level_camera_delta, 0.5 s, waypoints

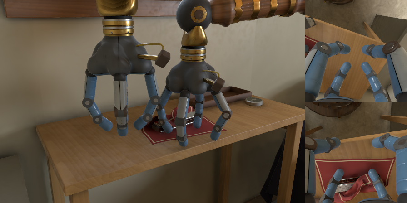R 94 275 646, 0 100 0, -92 0 40, 100, tips 0 -60 179, 60 0 179, 0 59 179, -60 0 179. L -66 209 539, 0 100 0, 8 0 -100, 44, tips 0 32 178, 32 0 179, 0 -32 179, -31 0 179. Base. Camera 1059, 0 29 96, 100 1 0

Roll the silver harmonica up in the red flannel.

R480499529500500501501t500500500i500500500m500500500r500500500 L500500500500500500501t500500500i500500500m500500500r500500500 B500500500
